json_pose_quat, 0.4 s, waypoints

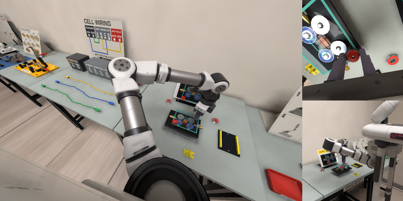R 635 -131 91, 0 0 -100, 89 -46 0, 31. Base. Camera 247 23 557, 66 20 -72, 29 -96 0
{"arm": {"position": [0.635, -0.131, 0.091], "rotation": [0.001, -0.855, -0.518, 0.000], "gripper": 0.031}, "base": [0.000, 0.000, 0.000]}

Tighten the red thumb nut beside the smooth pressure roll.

{"arm": {"rotation": [0.001, -0.840, -0.543, 0.000], "gripper": 0.000}}
